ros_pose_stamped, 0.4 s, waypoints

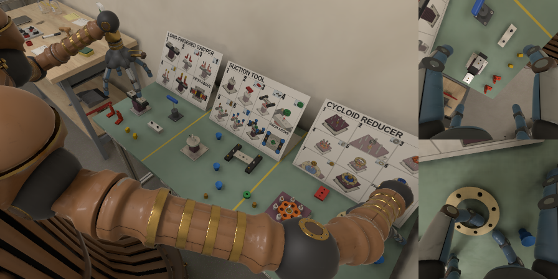R 749 -601 1, 0 0 -100, -68 -74 0, 32, tips 0 -26 162, 144 0 159, 0 26 163, -138 0 164. L 449 446 214, 0 0 -100, 0 -100 0, 195, tips 0 110 179, 110 0 179, 0 -110 179, -110 0 179. Base. Camera 184 -621 900, 37 57 -73, 81 -59 -6
right_pose: {position: {x: 0.7489, y: -0.6008, z: 0.0007}, orientation: {x: -0.932, y: 0.363, z: 0.001, w: 0.001}}
right_gripper: {position: 0.0320}
right_thumb: {thumb_x: 0.0000, thumb_y: -0.0257, thumb_z: 0.1625}
right_index: {index_x: 0.1443, index_y: 0.0000, index_z: 0.1592}
right_middle: {middle_x: 0.0001, middle_y: 0.0259, middle_z: 0.1631}
right_ring: {ring_x: -0.1379, ring_y: 0.0002, ring_z: 0.1644}
left_pose: {position: {x: 0.4494, y: 0.4459, z: 0.2141}, orientation: {x: -1.000, y: 0.000, z: 0.001, w: 0.001}}
left_gripper: {position: 0.1954}
left_thumb: {thumb_x: 0.0000, thumb_y: 0.1098, thumb_z: 0.1788}
left_index: {index_x: 0.1098, index_y: 0.0000, index_z: 0.1788}
left_middle: {middle_x: 0.0000, middle_y: -0.1098, middle_z: 0.1788}
left_ring: {ring_x: -0.1098, ring_y: 0.0000, ring_z: 0.1788}
base: {forward: 0.0000, left: 0.0000, turn_left: 0.000}

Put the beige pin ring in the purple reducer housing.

right_pose: {position: {x: 0.7493, y: -0.6011, z: 0.0007}, orientation: {x: -0.932, y: 0.363, z: 0.001, w: -0.002}}
right_gripper: {position: 0.0266}
right_thumb: {thumb_x: 0.0000, thumb_y: -0.0227, thumb_z: 0.1635}
right_index: {index_x: 0.1452, index_y: 0.0001, index_z: 0.1577}
right_middle: {middle_x: 0.0002, middle_y: 0.0218, middle_z: 0.1631}
right_ring: {ring_x: -0.1465, ring_y: 0.0003, ring_z: 0.1569}
left_pose: {position: {x: 0.4493, y: 0.4453, z: 0.2144}, orientation: {x: -1.000, y: 0.000, z: 0.001, w: -0.001}}
base: {forward: -0.0001, left: 0.0003, turn_left: 0.000}
